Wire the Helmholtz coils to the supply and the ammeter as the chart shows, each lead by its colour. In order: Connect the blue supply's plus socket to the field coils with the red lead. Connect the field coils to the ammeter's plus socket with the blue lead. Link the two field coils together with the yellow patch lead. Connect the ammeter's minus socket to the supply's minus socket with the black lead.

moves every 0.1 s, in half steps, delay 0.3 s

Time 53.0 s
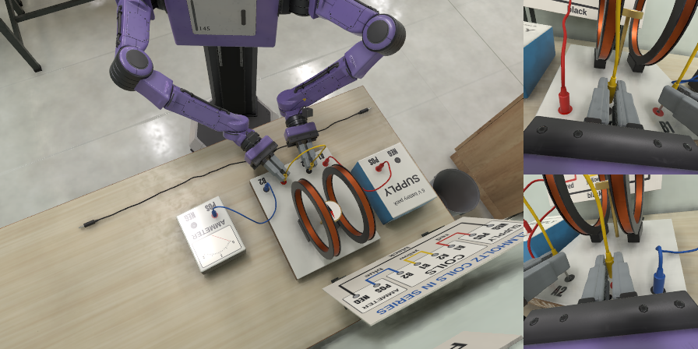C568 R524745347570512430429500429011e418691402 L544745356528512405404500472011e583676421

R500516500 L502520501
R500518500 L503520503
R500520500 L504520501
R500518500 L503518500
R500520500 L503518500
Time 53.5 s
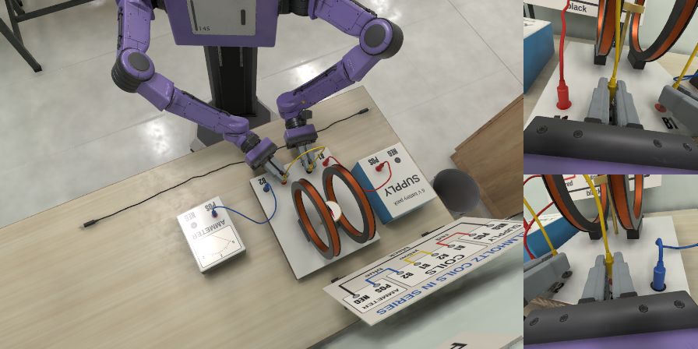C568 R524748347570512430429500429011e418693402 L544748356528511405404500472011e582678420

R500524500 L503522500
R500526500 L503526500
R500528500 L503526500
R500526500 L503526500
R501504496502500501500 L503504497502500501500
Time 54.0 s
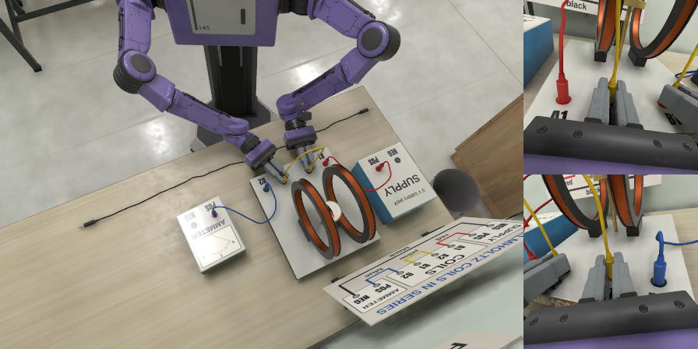C568 R524750347570511429429499430011e419695402 L544750356528511405404500472011e581680418

R501504498 L503504497504500501500
hold
hold
hold
hold
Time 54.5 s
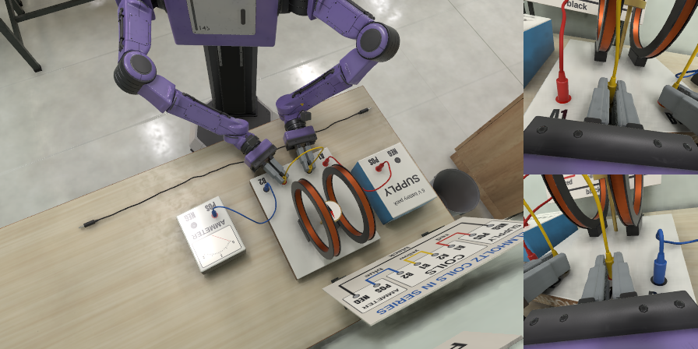C568 R524750347570510429429499430011e419696402 L544750356528510405404500472011e581680418

R501502498500500500500 L501502498500500500500
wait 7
R501500498500500500517 L501500498500500500517
hold
hold
R491494511502500501500 L495496515503500500500
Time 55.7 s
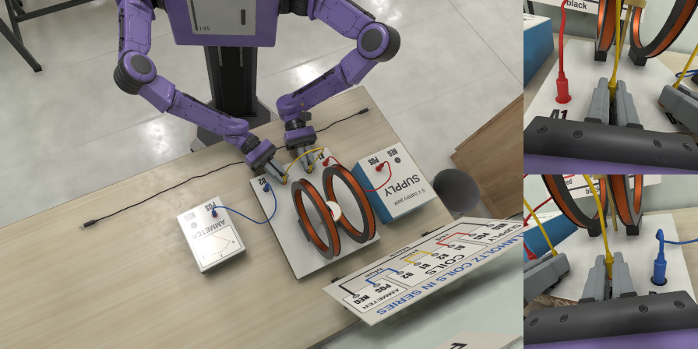C568 R524750347570511429429499430011e419696402 L544750356528511405404500472011e581680418

R477488527503500503500 L488490535504500501500
R450482536500498506500 L485484551507502498500
R424478540498496511500 L487482555510506495500
R402478529493494520500 L495484543513512490500
R389484516489492528500 L502492525519518487500
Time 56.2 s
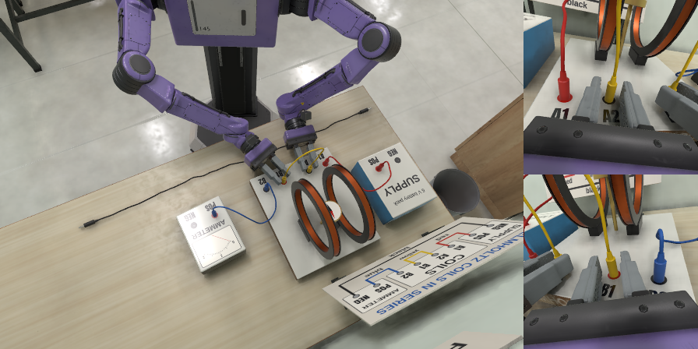C568 R523750348570512429429500430028e417694401 L543750358528512405404500472028e581679419

R394492504487492531500 L507498511520520486500
R408496497488492529500 L507502504522518487500
R436498498492494522500 L504502501516514490500
R463500497 L502502501
hold
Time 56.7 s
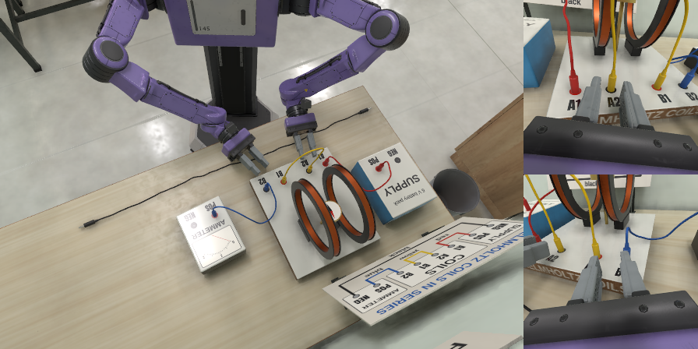C568 R504746354570518431433487427028e402683403 L542748365521520404402509480028e586674425

R496500499
hold
hold
B500500501
B498500511
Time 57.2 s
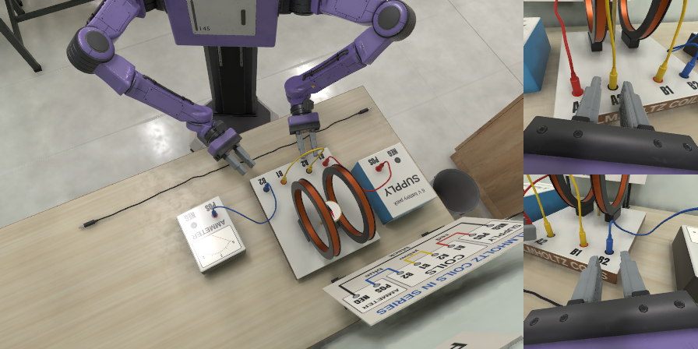C568 R496746353570522432436478426028e396678405 L543748366516526405402514487028e590672430

B495500527
L503500503 B491500545
R506498502 L506500505 B489499558
R505498504 B488499567
B487499568
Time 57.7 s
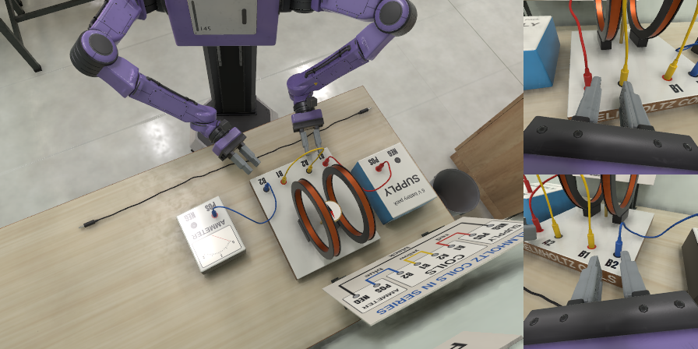C568 R502746356574523436440478423028e399678403 L549748370521526406403514482028e592672434

R500500500 B488499563
B490499554
B492500540
B495500522
R497500497 L497500497
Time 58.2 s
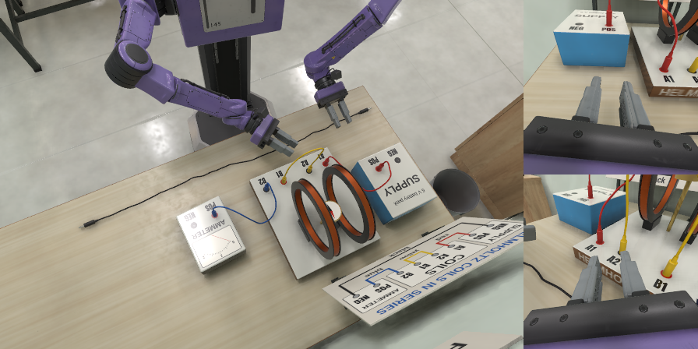C568 R533746373586523455460478411028e421678395 L575748398542526413409514460028e601672469

R495502496 L497500495
hold
hold
hold
hold
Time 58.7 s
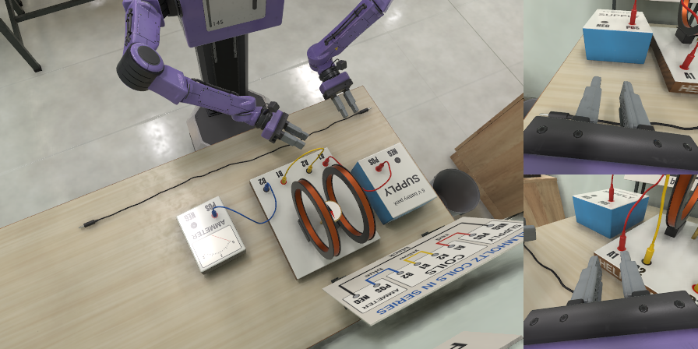C568 R540746378589522460465478409028e428678393 L580748405547526416412514455028e603672481

hold
hold
R477500490498498509500 L503500497507506498500
R449498480494496516500 L510500495514512496500
R415496464491494526500 L515500492524518494500
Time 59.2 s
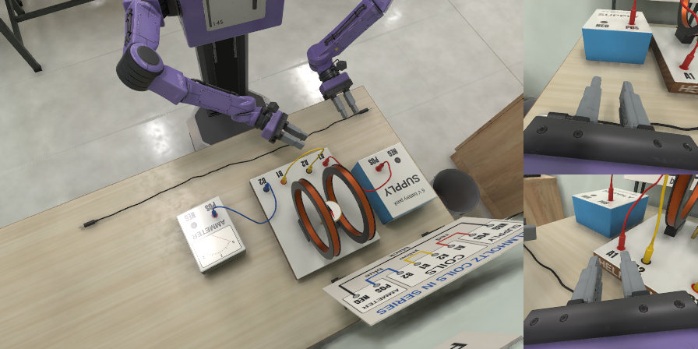C568 R540746378589523460465478409028e428678393 L580748405547526416412514455028e602672481

R392496454488492535500 L516500490531524492500
R377498447487492539500 L519500490533528492500
R368500445486492541500e416426536 L519502490536530492500
R365500442486492544500 L522502490538530493500
R362498440486490544500 L521502491539530491500
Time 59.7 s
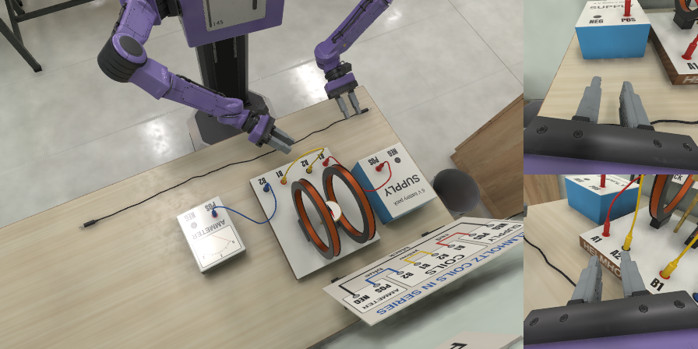C568 R526746372586533461472468410028e419672394 L582748403539535415408523467028e604669487

R361498441488490545500 L521500491539532491500
R359498443488492545500 L519500493538532490500
R359496443489492543500 L518498494538530490500
R359494443492492543500 L520498498536530492500
R359492443493492542500 L517496502539530491500
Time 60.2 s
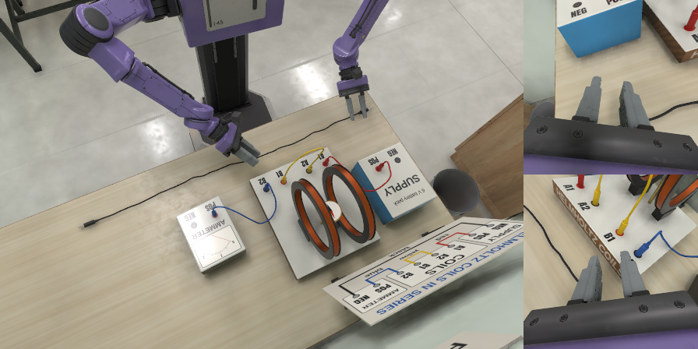C568 R499745361576554463489454412028e402659402 L587749401525555420406534495028e601659496

R359492443496492541500 L516494503539530491500
R359492443499492541500e450492536 L513492506539530491500
R358492441502494541500e456500530 L512490508538530490500
R358492441505494541500 L509490511538530490500
R358492441505494541500 L507488514539530491500
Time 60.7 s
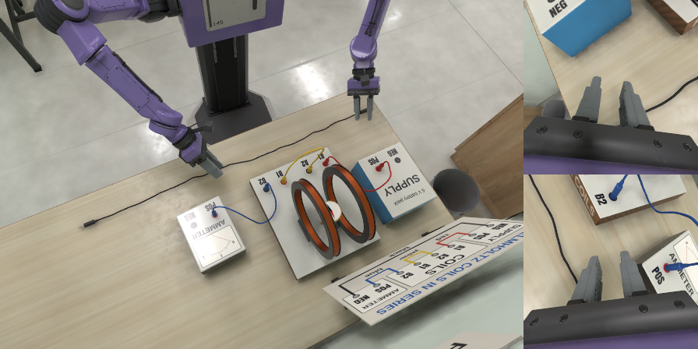C568 R471744350560571463509449415028e389653412 L590748401513573433411538524028e590644491

R358492444507494541500 L506486518539530491500
R357492446511494539500e488508505 L506486521539530491500
R357490449514496539500e494510498 L503484524539530491500
R354490449516496537500e501512490 L502484525539530491500
R354490449517496538500e511512481 L501482527538530490500
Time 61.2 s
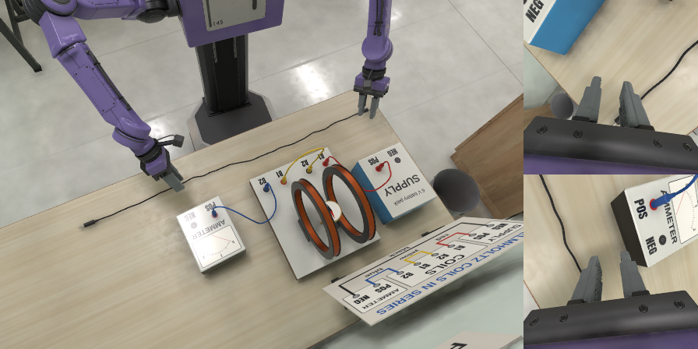C568 R443743339540586468526456414028e381654417 L592746404506588452421534552028e571633481

R354490449518498537500 L499482528539530489500
R354492449518498537500 L501484530539530489500
R353494450518498537500 L501486530540530490500
R356500450518498537500 L501492530539528491500
R363506451518498537500e543550447 L502498528536528492500
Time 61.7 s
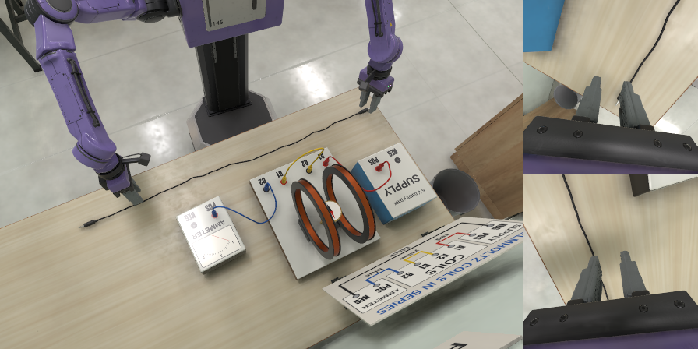C568 R414741329518596480537474411028e381656415 L592743409505597476437522574028e558631473

R377526456517498533500 L506520526533526492500
R396548461513498527500 L509542523528522492500
R428562473507498519500 L510558516520514496500
R459564483 L509562511e520530467
R481546492 L508546507e520520480
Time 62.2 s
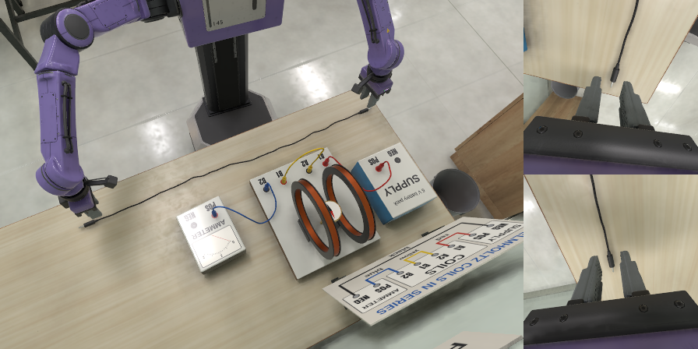C568 R386743319495600493542495410028e388664405 L593743415509600500454505589028e550632467

R494526498 L503526505
R498508499
hold
hold
hold
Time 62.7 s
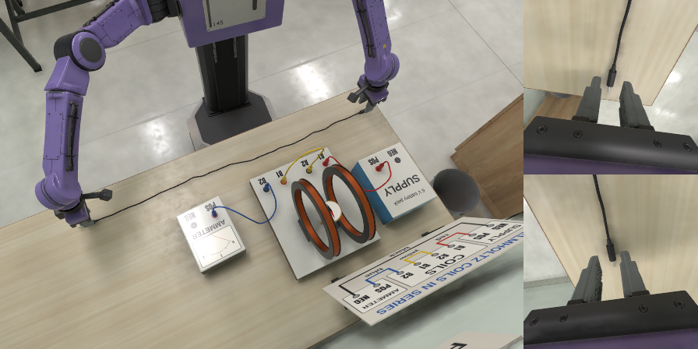C568 R379752316489599495543500410028e392674400 L594752416511599506458499591028e552638460

R497520497500502500500 L502520501
R494540495 L503538505
R492554493 L503552508
R492556493 L505554507
R495548496 L505548504
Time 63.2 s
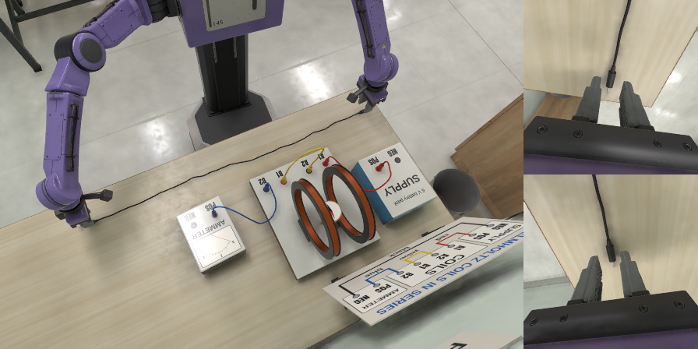C568 R379754316489599495543500410028e392675399 L594754417511599506458500591028e553638460

R496536499 L505536504
R497520500 L503522503
hold
hold
hold
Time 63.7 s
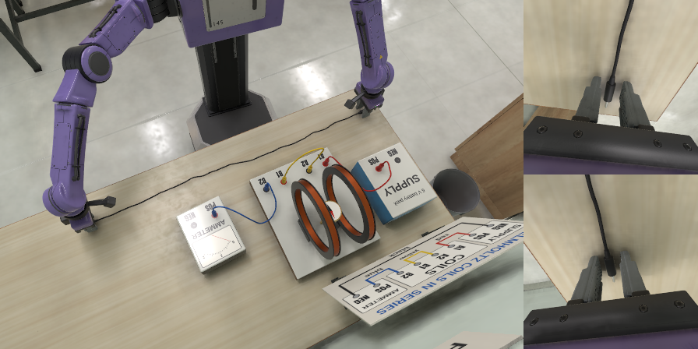C568 R377764315489599495542500409028e394682397 L595763418511599506458499591028e555643456

R499506502500500500472 L500504500500500500472
hold
hold
hold
hold
hold
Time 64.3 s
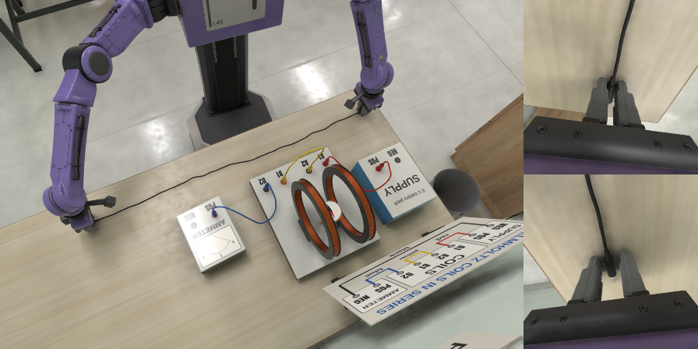C568 R377764315489599494542499409028e394682397 L595764418511599505458500591011e556643455

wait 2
R500502497 L501500498
R501480496 L498478499
R504456495500502500500 L498452496500498500500
R511432499498508490500 L498430487490492502500
R519426506494514482500 L496422480481486507500
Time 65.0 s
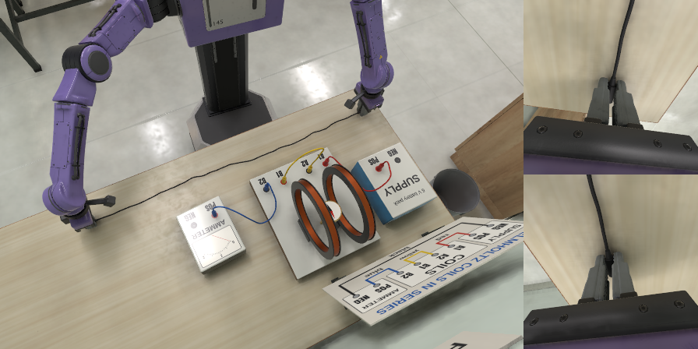C568 R377764316489599495542500409011e394682397 L595764418511599505458500591011e556643455

R526440504491520471500 L499434473472480511500
R531462500489524467500 L500452469467476514500
R534484497487528463500 L503470466464472514500
R535494496489528461500 L504482464463472513500
R535498496487528460500e452502528 L506486466463472513500
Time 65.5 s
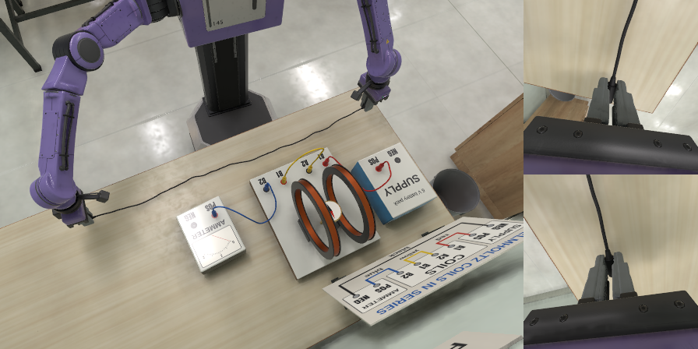C568 R380752316499600491535492407011e391675400 L594751414507600495451507587011e555636463

R532500496486528461500 L507488467463472513500
R532500496486528461500 L509488468461472514500
R532500496486528461500 L509490468461472514500
R536498494486528461500 L509490468461472514500
R536496494486528461500 L509488468461472514500
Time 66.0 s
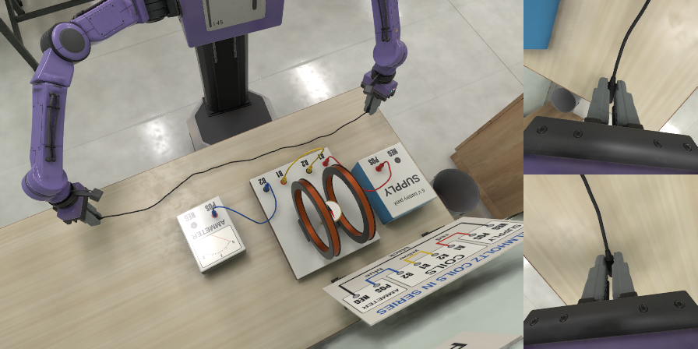C568 R387751315522596480512477403011e383674405 L595747407501596471434522571011e564634472

R538494496486528461500 L509486468461470514500
R539492497489528461500 L509484468461470514500
R551486496489528461500 L510480467461472511500
R562480495487528460500 L510478464463472513500
R580474495486528461500 L511472457461472514500
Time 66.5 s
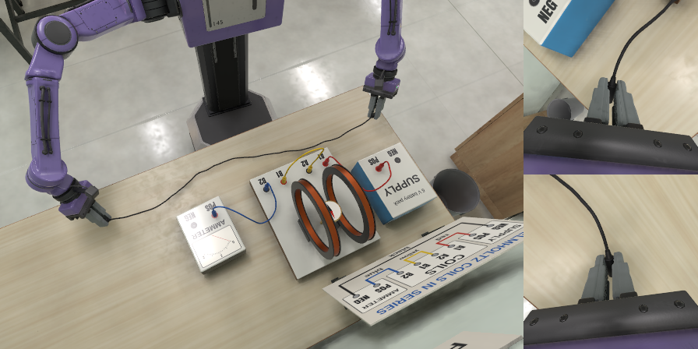C568 R394750313541584465485468406011e374675411 L597745401500585447419531549011e577636483

R599470495486530461500 L513466448461472514500
R613472497486530461500 L516462438460472513500
R621474501486528461500 L520462428460472513500
R615476501486528461500 L523462425461472514500
R608470500486528461500 L526460427461472514500e549586505
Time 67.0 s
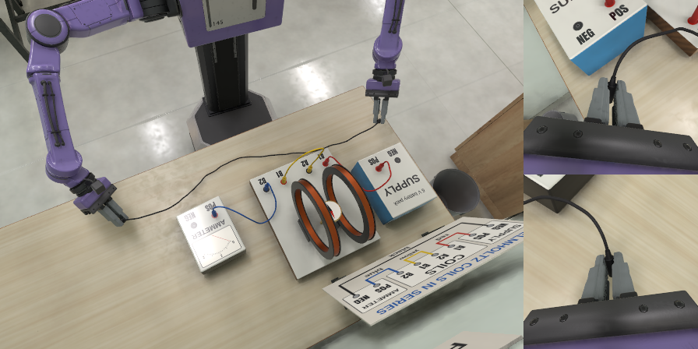C568 R409746312552568448458468415011e368676417 L599739392505568427408532524011e591645495

R598466497486528461500 L525458434461470514500
R589460497486528461500 L524458439460470513500
R582458494487528463500 L523456443460470513500
R577454493487528463500 L523456446460472513500
R573454492486528461500e503554487 L523458449460472513500
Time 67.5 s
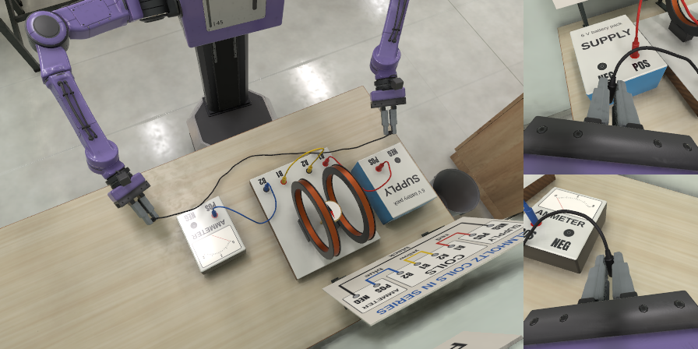C568 R432740312556547432435474429011e367679418 L603732377515548414403525497011e602661497

R569454493486528461500 L522462450461472514500
R569460493486528461500 L520470452463472513500
R568472495487526463500 L518482452463474513500
R558500497489522470500 L513508461470480511500
R541526498491516477500 L509532471478486507500
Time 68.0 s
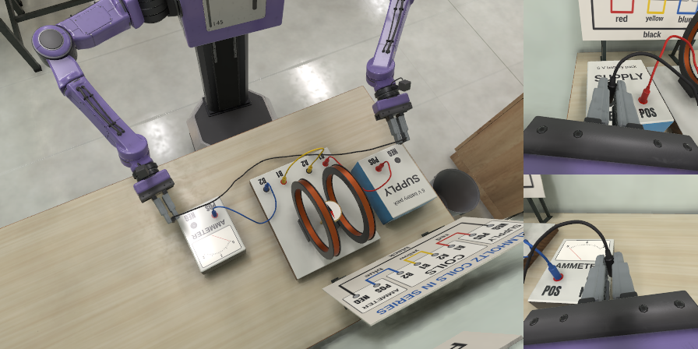C568 R447731310550526418417488445011e367688415 L608724367530526408405512472011e606674493

R523544501 L503548484486492504500
R509548502 L501548493
R503536503 L498536499497498500500
hold
hold
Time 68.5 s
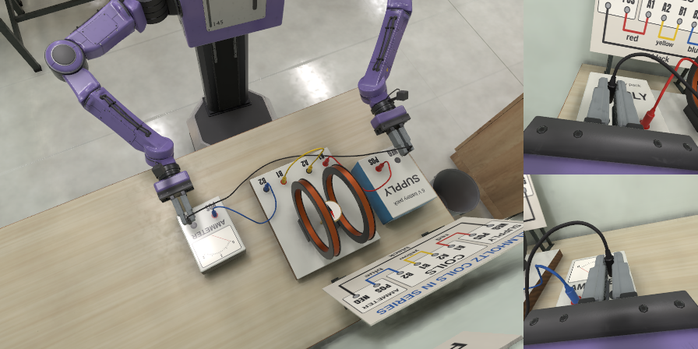C568 R456734309543513411410500457011e373694409 L611727360540512409409500460011e605680483

hold
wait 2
R502502501 L499502502
R503506503 L499506502
R505510504 L499510504
R505512504 L499512504
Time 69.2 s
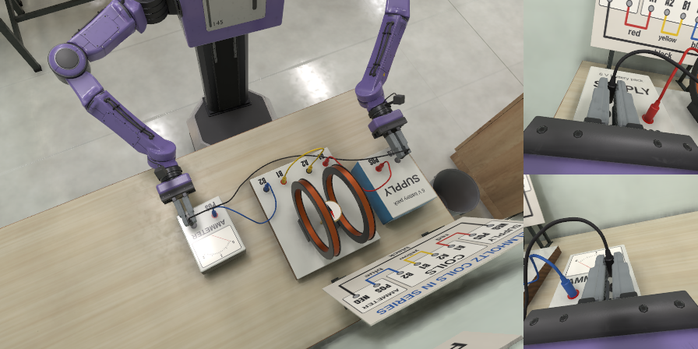C568 R456737309543512411410501457011e375696408 L611731360541512409409500459011e605682480

R503514503 L499514504
R502516501 L500514503
R500516500 L500516503
R500516500 L502516501
R502516501 L500520503
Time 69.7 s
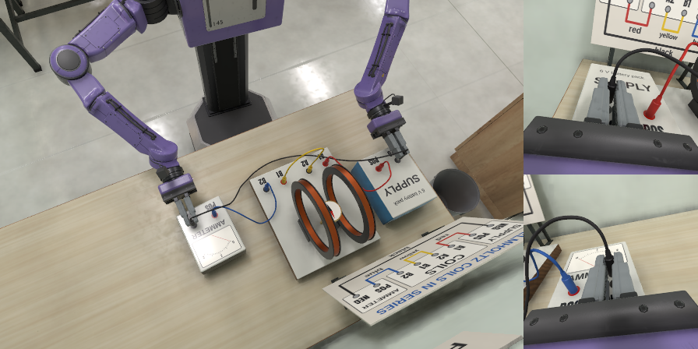C568 R457739310543512411410501457011e375697407 L610733361541512409409500459011e605683480

R502516501 L499520502
R502518501 L499520502
R502518504 L500522503
R502520504 L499522502
R502524504 L499524502
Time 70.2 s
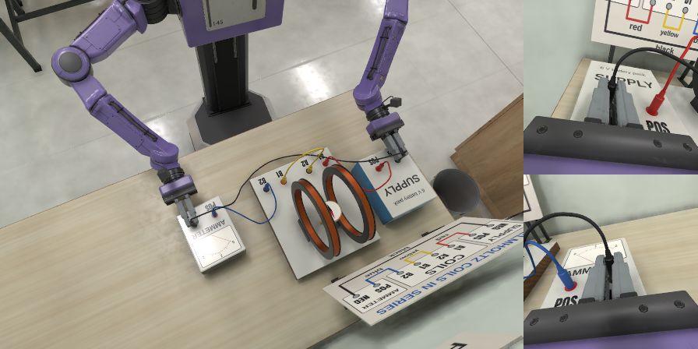C568 R457742310543512410410500457011e376698407 L610735360541511409409500459011e604684479

R503526503 L499526502
R503530503 L500528500
R503526503 L500526500
R503526503
hold
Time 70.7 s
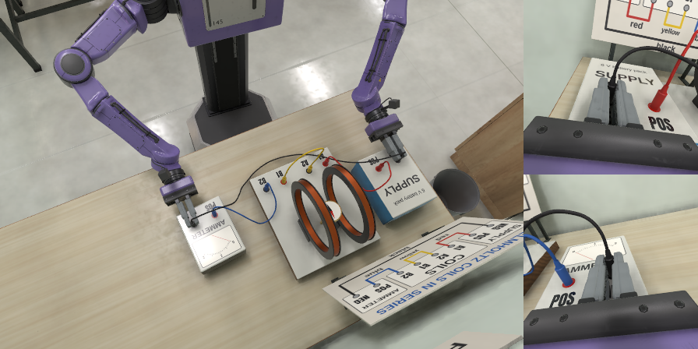C568 R457744310543510410410500457011e377699406 L610737361541510409409500459011e604685478

hold
R502506494502500501500 L502506494502500501500
hold
hold
hold
hold
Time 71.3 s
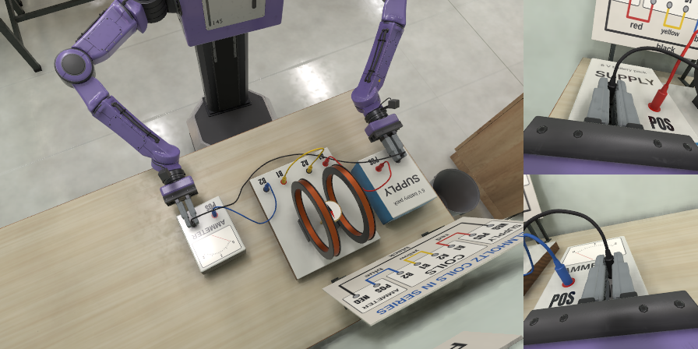C568 R457744310542509410410500457011e377699406 L610737361541509409409500459011e604686477

hold
R501504496 L501504496
hold
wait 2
R501504496500500500523 L501504496500500500523
hold
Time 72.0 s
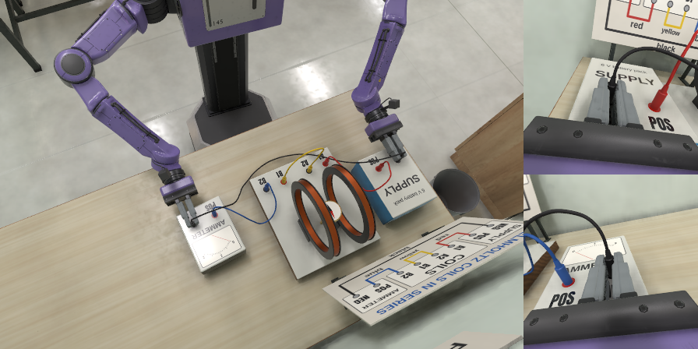C568 R457744310542510410410500457011e377699406 L610737361541510409409500459011e604685478

hold
R501500498
hold
hold
hold
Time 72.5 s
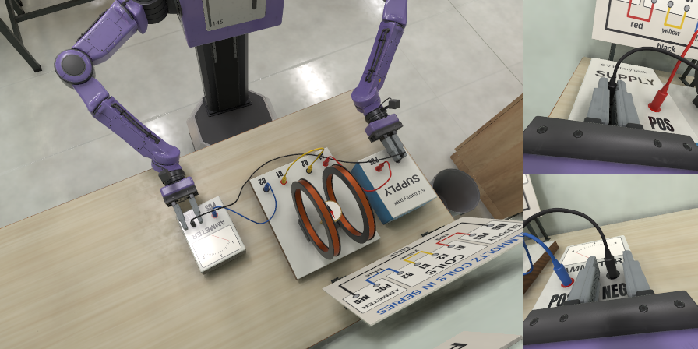C568 R457744309543510410410500457034e377699406 L610737361541510409409500459011e604685478

hold
R496498507 L498496509
R489492522 L490490523
R479482543 L482480543
R468466568 L468466565
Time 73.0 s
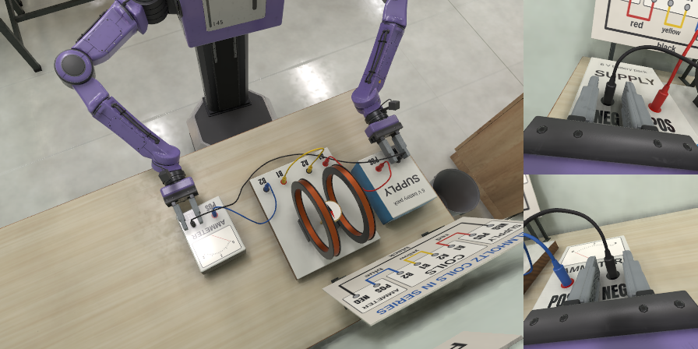C568 R457744309542510410410500457034e377699406 L610738360541510409409500459034e604685477

R461450585 L462452584
R456438597 L456440597
R455432598 L455434598
R455432598 L456434597
R460436590 L459438588
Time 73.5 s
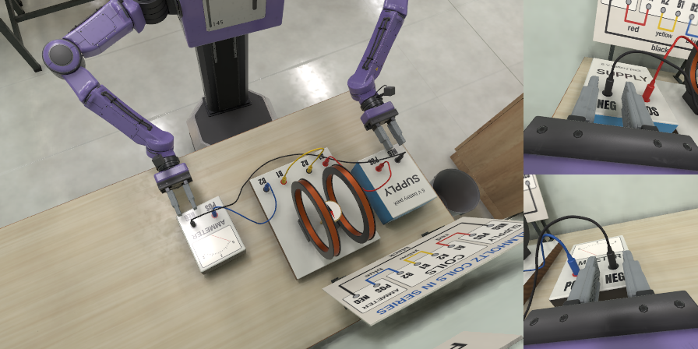C568 R452739320542510410409500458034e369697413 L606732371541510409409500459034e607683486

R467446575 L464448572
R476458553 L473460553
R487476531 L484476531
hold
hold
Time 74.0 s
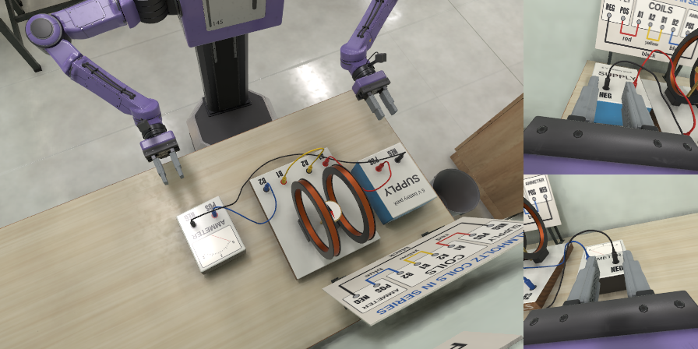C568 R444726339542510410409500458034e356695432 L598720389541510409409500459034e609686508

hold
hold
hold
hold
hold
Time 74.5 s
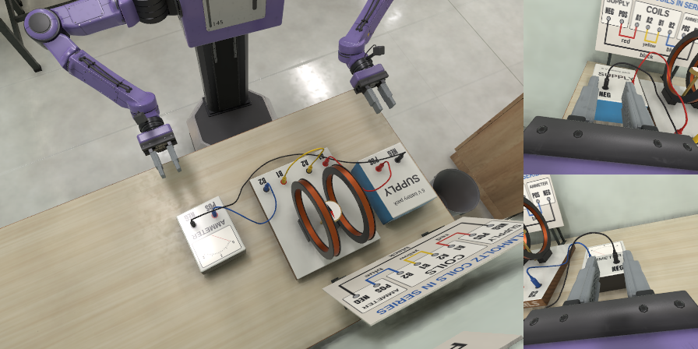C568 R443724341542510410410500457034e353696437 L596718392541510409409500459034e609688514

hold
hold
hold
hold
hold
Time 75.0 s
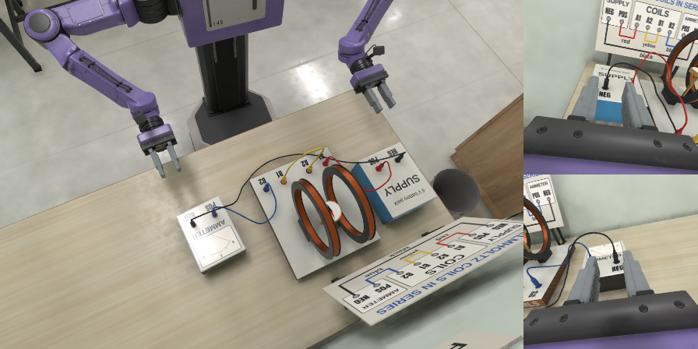C568 R443724341542510410410500457034e353696437 L596718392541510409409500459034e609688514

hold
hold
hold
hold
hold
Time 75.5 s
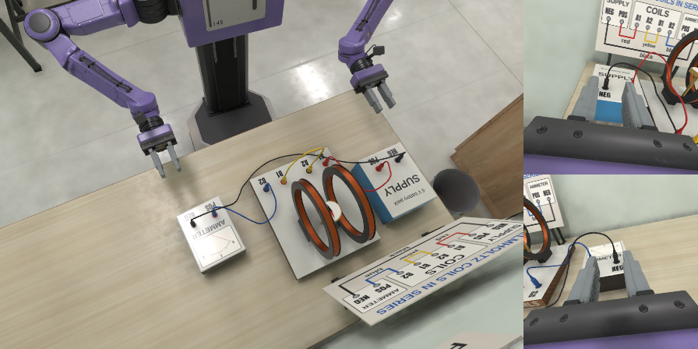C568 R443724341542510410410500457034e353696437 L596718392541510409409500459034e609688514

done
